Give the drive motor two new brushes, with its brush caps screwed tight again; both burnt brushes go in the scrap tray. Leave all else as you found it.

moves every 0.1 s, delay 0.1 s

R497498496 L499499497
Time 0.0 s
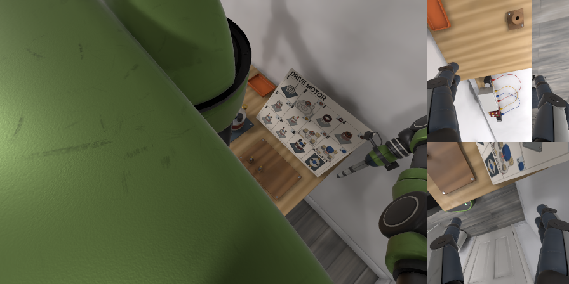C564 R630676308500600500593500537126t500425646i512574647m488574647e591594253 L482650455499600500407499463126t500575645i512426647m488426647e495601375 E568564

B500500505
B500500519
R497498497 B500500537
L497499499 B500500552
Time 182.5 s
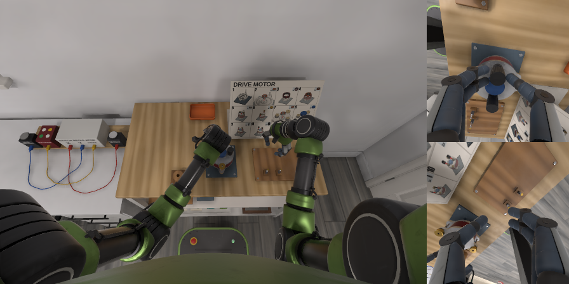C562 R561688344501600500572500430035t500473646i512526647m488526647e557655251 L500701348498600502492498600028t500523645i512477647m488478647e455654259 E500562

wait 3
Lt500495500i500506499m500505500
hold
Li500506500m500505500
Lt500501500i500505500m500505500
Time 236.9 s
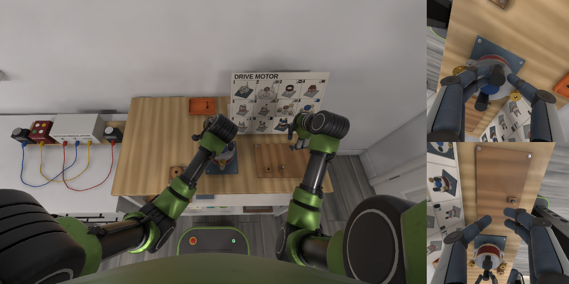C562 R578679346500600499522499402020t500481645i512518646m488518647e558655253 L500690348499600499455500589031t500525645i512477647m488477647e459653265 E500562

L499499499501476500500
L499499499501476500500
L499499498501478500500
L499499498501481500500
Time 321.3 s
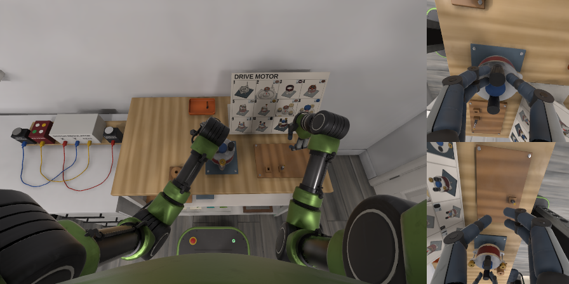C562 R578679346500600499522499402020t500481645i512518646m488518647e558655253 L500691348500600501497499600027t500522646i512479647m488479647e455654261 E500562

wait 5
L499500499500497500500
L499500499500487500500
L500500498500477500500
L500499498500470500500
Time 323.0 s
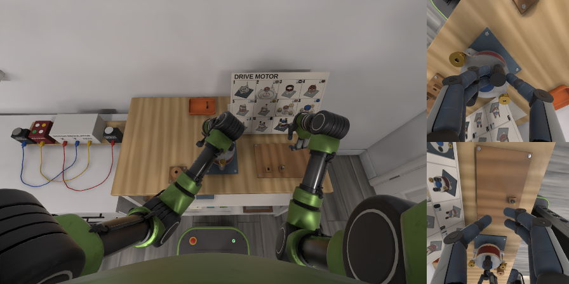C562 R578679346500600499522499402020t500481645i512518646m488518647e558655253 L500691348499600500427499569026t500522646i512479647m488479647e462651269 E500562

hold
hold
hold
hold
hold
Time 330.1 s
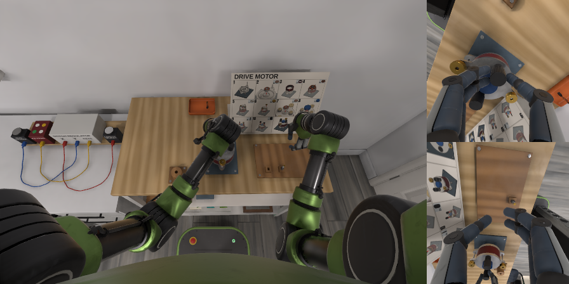C562 R578679346500600499522499402020t500481645i512518646m488518647e558655253 L500691348499600501447499585027t500522646i512479647m488479647e460652265 E500562

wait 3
Lt500494500i500506500m500505500
hold
Lt500498500m500505500
L499500498t500500499i500506500m500505500
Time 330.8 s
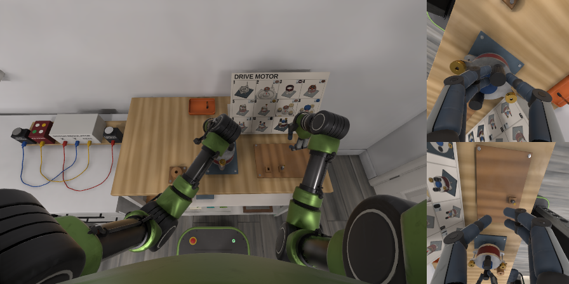C562 R578679346500600499522499402020t500481645i512518646m488518647e558655253 L500691348499600501447499585022t500521647i512482647m488482647e460652266 E500562

L499500498i500501500m500506500
Lt500494498i500503499m500502499
Lt500490497i500504497m500503498
Lt500489497i500506498m500504498
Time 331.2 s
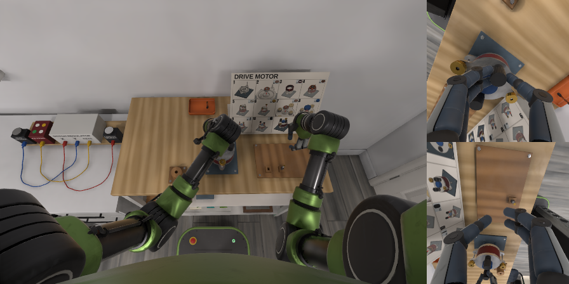C562 R578679346500600499522499402020t500481645i512518646m488518647e558655253 L500691348499600501447499585020t500522646i512484647m488485647e460652266 E500562

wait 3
L499499499
Lt500490497i500506498m500505498
Lt500489497i500507498m500506498
hold
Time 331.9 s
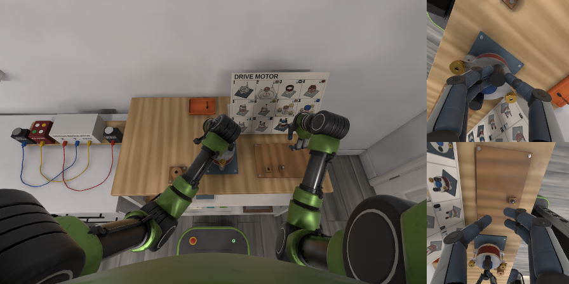C562 R578679346500600499522499402020t500481645i512518646m488518647e558655253 L500691348499600501447499585018t500519646i512484647m488484647e460652266 E500562

hold
Li500507497
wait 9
L499499498500503500500
L499499499500512500500
L499499499500521499500
L500499499500527499500t500489496
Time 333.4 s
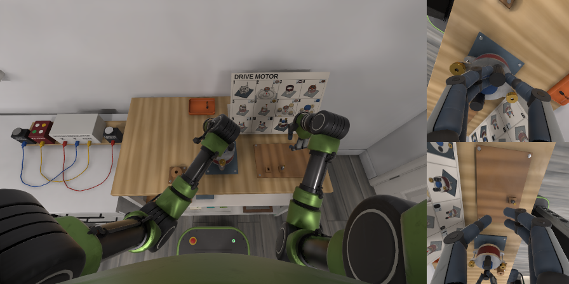C562 R578679346500600499522499402020t500481645i512518646m488518647e558655253 L500691348499600500453499588018t500519646i512484647m488484647e459652265 E500562

L499499499501529499500i500508497
L499499499501530500500
L500499499501527500500
L500499499500519500500
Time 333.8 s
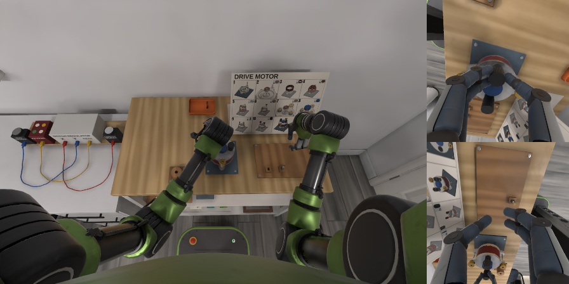C562 R578679346500600499522499402020t500481645i512518646m488518647e558655253 L500691348499600501484499599018t500519646i512483647m488484647e456653262 E500562

L499499499
hold
hold
Lt500491497
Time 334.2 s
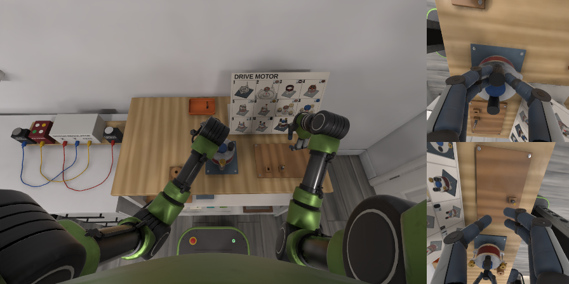C562 R578679346500600499522499402020t500481645i512518646m488518647e558655253 L500691348499600501497499600019t500519646i512483647m488483647e455654261 E500562

Lt500493498i500506499m500504499
Lt500497499i500503499m500502499
Lt500501500i500499500m500499500
Lt500502500i500498500m500498500
Lt500503500i500497500m500497500
Lt500503500i500497500m500497500
Lm500497500
Lt500501500
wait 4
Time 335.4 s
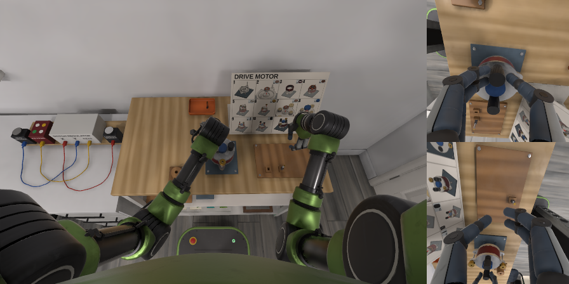C562 R578679346500600499522499402020t500481645i512518646m488518647e558655253 L500691349499600501497499600027t500523646i512479647m488479647e455654261 E500562

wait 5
L500500499500497500500
L500500499500487500500
L500500498500477500500
L499499498500470500500
L499499499500467500500
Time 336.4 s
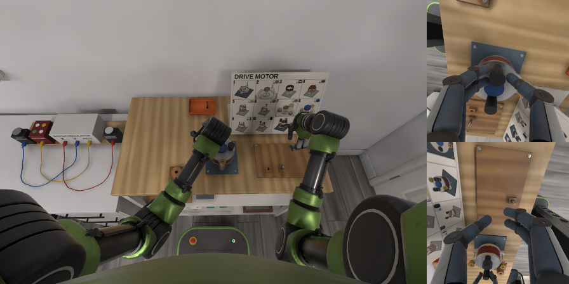C562 R578679346500600499522499402020t500481645i512518646m488518647e558655253 L500691348499600501485499599027t500523646i512479647m488479647e456654262 E500562

L499499499500467500500
L500499499500467501500
L499499499500467501500
L499499499500466501500
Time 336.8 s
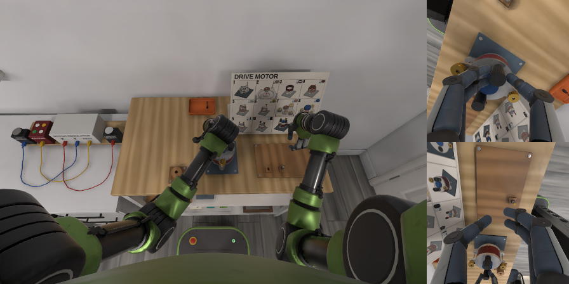C562 R578679346500600499522499402020t500481645i512518646m488518647e558655253 L500691348499600500450499586027t500523646i512479647m488479647e459652265 E500562

L499499499500469500500
L500499499500479500500
hold
hold
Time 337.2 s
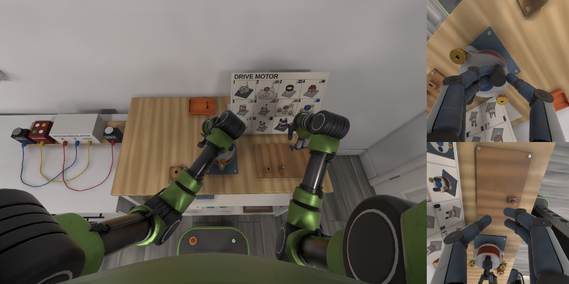C562 R578679346500600499522499402020t500481645i512518646m488518647e558655253 L500691348499600500422499563027t500523646i512479647m488479647e463651270 E500562

L499499499
hold
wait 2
Lt500494500i500506500m500506500
hold
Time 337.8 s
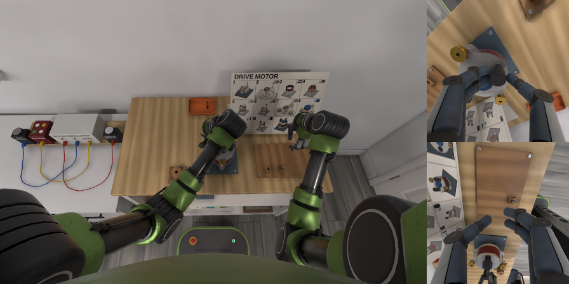C562 R578679346500600499522499402020t500481645i512518646m488518647e558655253 L500691348499600500421499562026t500522646i512480647m488479647e463651270 E500562

Lt500493500i500506500m500506500
Lt500500499i500507499m500506499
Lt500496498i500503499m500502499
Lt500492497i500506498m500504498
L499500499t500488496i500507497m500506497
Lt500488496i500508497m500507498
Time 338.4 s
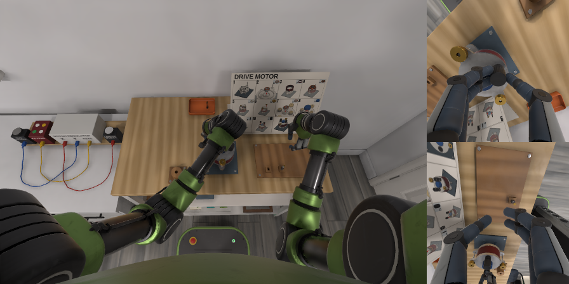C562 R578679346500600499522499402020t500481645i512518646m488518647e558655253 L500691348499600500421499562018t500519646i512484647m488485646e463651270 E500562

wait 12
L499499499
hold
hold
hold
hold
hold
L499499499500505500500
L499499499500519500500
L499500499500534500500
L500500499500545500500
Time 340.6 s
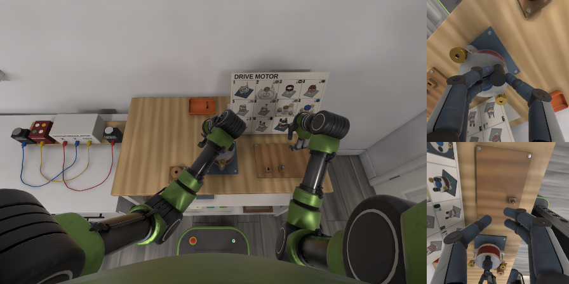C562 R578679346500600499522499402020t500481645i512518646m488518647e558655253 L500691348499600500429500570018t500519646i512484647m488485647e462651268 E500562

L499499498501549500500
L499499498501550499500
L499499499501546499500
L499499499501531499500
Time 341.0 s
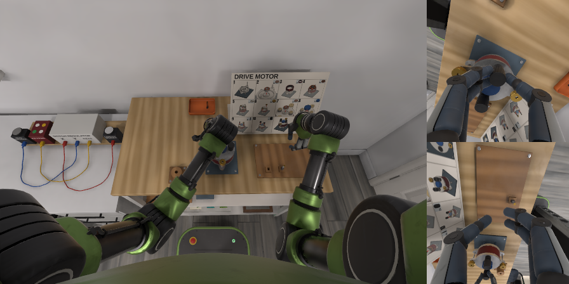C562 R578679346500600499522499402020t500481645i512518646m488518647e558655253 L500691348499600500476500597018t500519646i512484647m488485647e456653262 E500562

L499499499501516500500
hold
hold
hold
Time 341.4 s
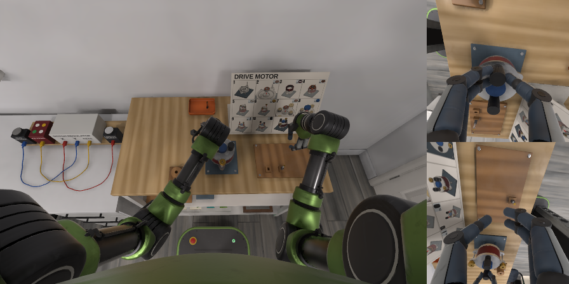C562 R578679346500600499522499402020t500481645i512518646m488518647e558655253 L500691348499600501497499600018t500519646i512484647m488485647e455654261 E500562

Lt500490497i500507497m500506498
Lt500496499i500503499m500503499
Lt500501500i500499500m500499500
Lt500502500i500498500m500498500
Lt500503500i500497500m500497500
Lt500503500i500497500m500496500
Lt500503500i500497500
Lt500501500m500497500
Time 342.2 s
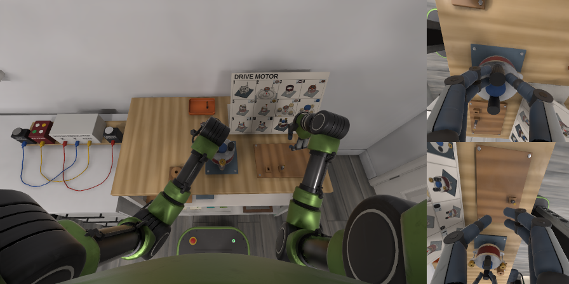C562 R578679346500600499522499402020t500481645i512518646m488518647e558655253 L500691348499600501497499600025t500523646i512480647m488481647e455654261 E500562

Lt500499500
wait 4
Li500500499
hold
hold
hold
L499500499500497500500
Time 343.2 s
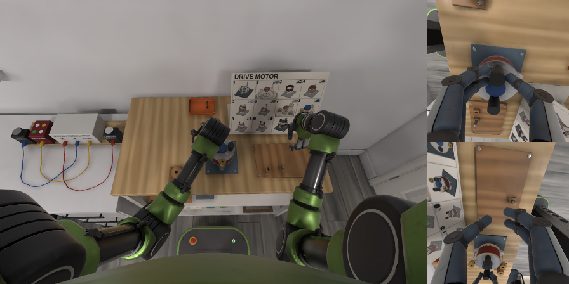C562 R578679346500600499522499402020t500481645i512518646m488518647e558655253 L500691348499600501497499600027t500522646i512479646m488479647e455654261 E500562

L499500499500487500500
L500500499500477500500
L500499499500470500500
L499499499500467500500
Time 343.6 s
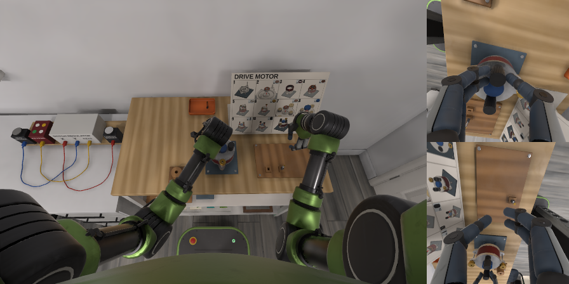C562 R578679346500600499522499402020t500481645i512518646m488518647e558655253 L500691348499600500476499597027t500522646i512479646m488479647e457653263 E500562

L499499499500467501500
L499499499500467501500
L499499498500467501500
L500499499500466500500
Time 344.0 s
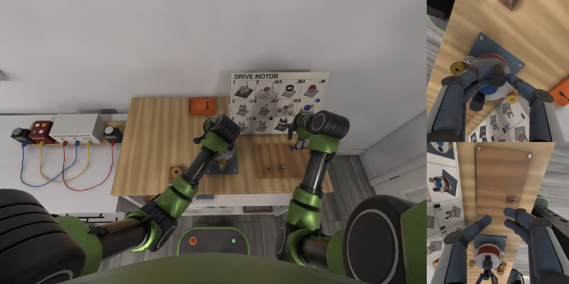C562 R578679346500600499522499402020t500481645i512518646m488518647e558655253 L500691348499600500442499581027t500522646i512479646m488479647e460652267 E500562

L500499499500469500500
L500499499500479500500
L499499499
hold
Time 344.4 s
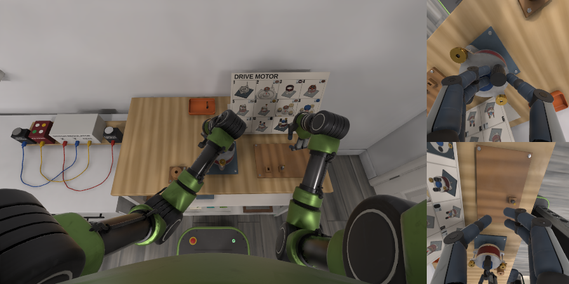C562 R578679346500600499522499402020t500481645i512518646m488518647e558655253 L500691348499600500422499562027t500522646i512479646m488479647e463651270 E500562

hold
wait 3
Lt500494499i500504500m500506499
hold
Lt500499500i500504501m500506500
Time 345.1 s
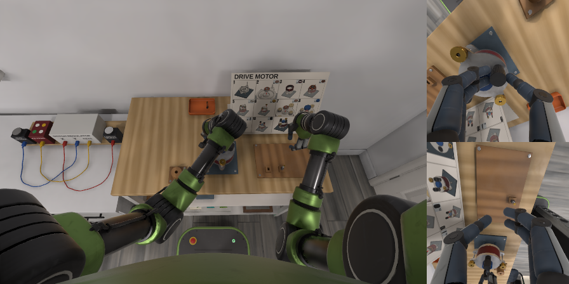C562 R578679346500600499522499402020t500481645i512518646m488518647e558655253 L500691348499600500421499562022t500520646i512481646m488482647e463651270 E500562

Li500504500m500505500
Li500505500m500499500
Li500506500m500499500
Lt500496499i500502499m500503499
Lt500492497i500504498m500506498
Lt500494498i500503498m500505499
Lt500494498
Lt500494498m500505498
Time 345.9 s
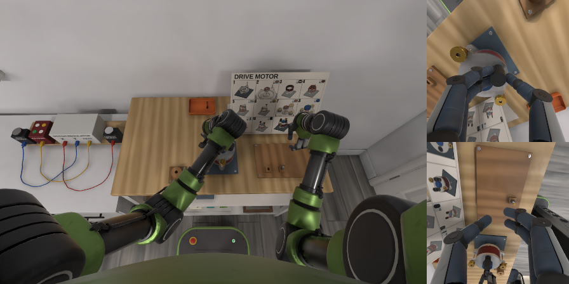C562 R578679346500600499522499402020t500481645i512518646m488518647e558655253 L500691348499600499421499562019t500520645i512484646m488485646e463651270 E500562

Lt500493498i500505498
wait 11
L499499499500505500500
L499499498500519500500
L499499498500534500500
L499499498500545500500m500505499
L499500498500549500500t500492497m500506498
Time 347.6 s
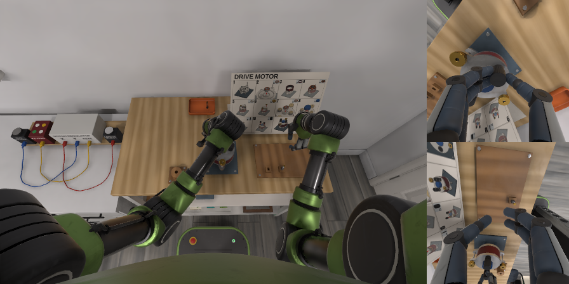C562 R578679346500600499522499402020t500481645i512518646m488518647e558655253 L500691348498600499438500579019t500520645i512484646m488485646e460652266 E500562

L499499499501551499500t500491497i500506498
L499499499501546499500t500490497m500507498
L499499499501532499500
hold
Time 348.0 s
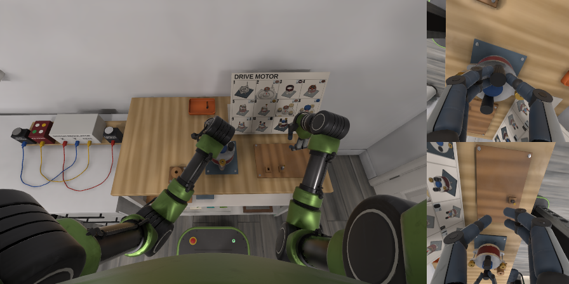C562 R578679346500600499522499402020t500481645i512518646m488518647e558655253 L500691348499600500488500599018t500520645i512484646m488485646e456654261 E500562

hold
hold
hold
Lt500493498i500505498m500505498
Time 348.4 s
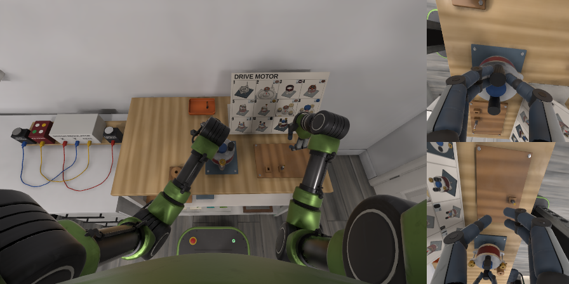C562 R578679346500600499522499402020t500481645i512518646m488518647e558655253 L500691348499600500497500600018t500520645i512484646m488485647e455654261 E500562

Lt500497499i500502499m500502499
Lt500501500i500499500m500499500
Lt500502500i500498500m500498500
Lt500503500i500497500m500497500
hold
hold
Lt500499500i500498500m500497500
Li500498500
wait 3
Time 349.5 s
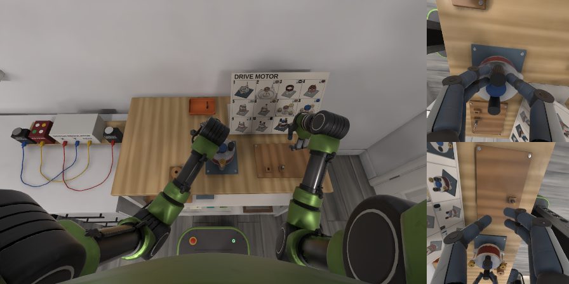C562 R578679346500600499522499402020t500481645i512518646m488518647e558655253 L500691348499600501497499600026t500522645i512479646m488479647e455654261 E500562

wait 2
L499500499500497500500
L499500499500487500500
L500500499500477500500
L500499499500470500500
L499499499500467500500
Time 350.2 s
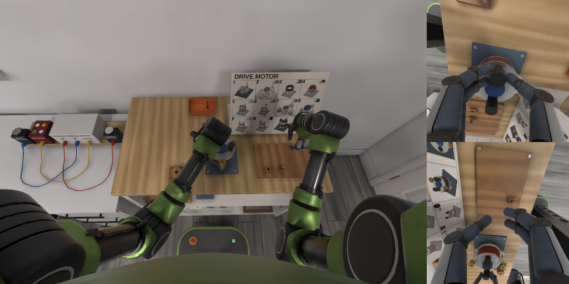C562 R578679346500600499522499402020t500481645i512518646m488518647e558655253 L500691348499600500485500599026t500522646i512479646m488479647e456654262 E500562

L499499499500467501500
L499499499500467501500
L499499499500467501500
L499499499500466500500
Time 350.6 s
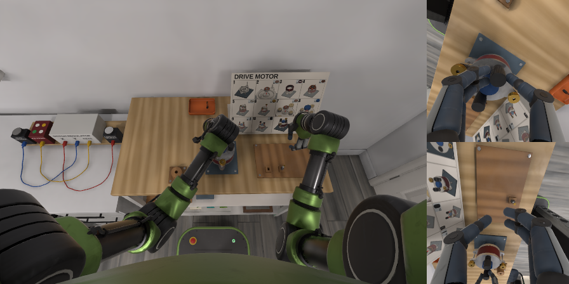C562 R578679346500600499522499402020t500481645i512518646m488518647e558655253 L500691348499600500446500584026t500522646i512479646m488479647e460652267 E500562

L499499499500469500500
L500499500500479500500
hold
hold
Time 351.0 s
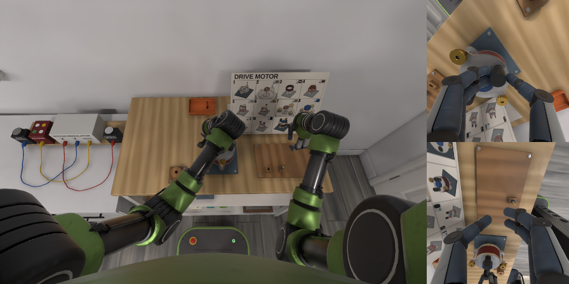C562 R578679346500600499522499402020t500481645i512518646m488518647e558655253 L500691348499600500423500564026t500522646i512479646m488479647e463651270 E500562

hold
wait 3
Lt500495500i500505500m500505500
hold
Lt500499500m500505500
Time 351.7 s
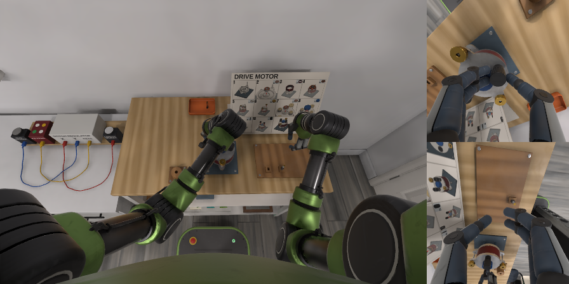C562 R578679346500600499522499402020t500481645i512518646m488518647e558655253 L500691348499600499421500562025t500522646i512480646m488479647e463651270 E500562

Lt500501500i500505500m500505500
Li500500499m500502500
Lt500494498i500502499m500502499
Lt500490497i500504498m500504498
Lt500488496i500506498m500506497
hold
